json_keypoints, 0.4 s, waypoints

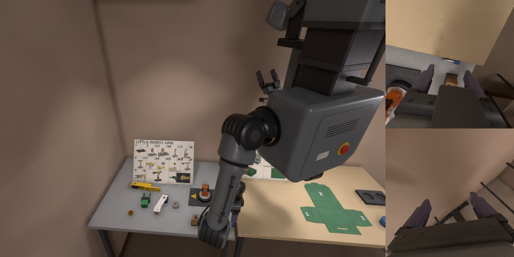R 503 -247 742, 68 0 73, 0 100 0, 94. L 184 104 76, 0 0 -100, -90 43 0, 74. Base. Camera -361 591 1017, 79 -35 -50, -40 -92 1
{"right": {"points": [420.8, -246.7, 654.1, 502.5, -304.2, 741.7, 502.7, -190.2, 742.1]}, "left": {"points": [184.8, 104.3, 196.1, 142.3, 124.1, 76.1, 226.6, 83.5, 76.1]}, "base": [0.0, 0.0, 0.000]}

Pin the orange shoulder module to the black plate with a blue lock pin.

{"right": {"points": [420.7, -246.7, 647.9, 502.4, -304.2, 735.5, 502.6, -190.2, 735.9]}, "left": {"points": [184.7, 104.1, 189.7, 142.2, 123.9, 69.7, 226.6, 83.3, 69.7]}}
